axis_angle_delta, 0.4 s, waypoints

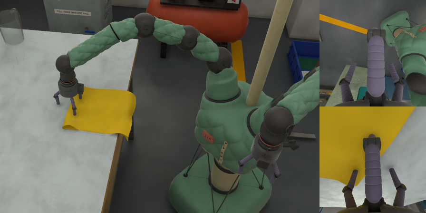R 610 -499 823, 3 -3 -100, 97 25 2, 102. L 369 302 1046, 0 0 -100, 0 -100 0, 102. Camera 1048 569 2027, -46 -50 -73, -77 64 4

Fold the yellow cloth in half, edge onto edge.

right position: 4.7 -4.6 -0.4; rotation: -0.50 -0.86 0.06 0.7; gripper: 10.2
left position: 0.0 -0.1 0.0; rotation: 0.68 0.73 -0.01 0.1
